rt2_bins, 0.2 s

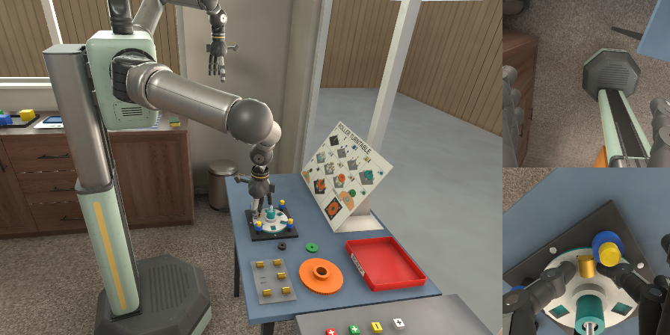R 422 -279 42, 0 -1 -100, 64 77 -1, 20, tips 0 -20 145, 23 78 145, 0 18 146, -23 79 145. L 420 269 415, 0 0 -100, 0 -100 0, 126, tips 0 76 145, 23 -74 147, 0 -74 147, -23 -74 147. Base. Camera 91 -1064 696, 31 82 -48, 94 -34 4

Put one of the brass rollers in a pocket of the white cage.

0 128 126 145 128 128 129 191 128 127 128 128 135 124 128 129 128 128 137 122 128 128 128 128 128 128 0 128 128 128 128 128 128 128 128 128 128 128 128 128 128 128
